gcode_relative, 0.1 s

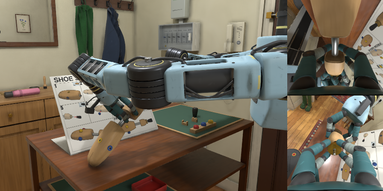R 466 -5 194, 39 66 -64, 91 -16 38, 13, tips 19 -18 131, 19 11 131, -19 17 132, -19 -20 131. L 501 51 147, -40 -51 -76, 83 -56 -6, 11, tips 19 13 130, 19 -14 131, -19 -32 131, -19 31 131. Base. Camera 146 790 387, 36 -91 -21, -93 -37 0

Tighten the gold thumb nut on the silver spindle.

T1 G91 G1 X0.1 Y0.6 Z0.0 A3.8 B7.2 C-6.8 S0.0
T1 M100 (thumb) 0.0 5.1 -3.0
T1 M100 (index) 0.0 -7.4 -4.1
T1 M100 (middle) 0.0 -7.2 -4.0
T1 M100 (ring) 0.0 7.9 -4.0
T2 G91 G1 X0.0 Y0.0 Z0.0 A0.0 B0.0 C0.0 S0.1
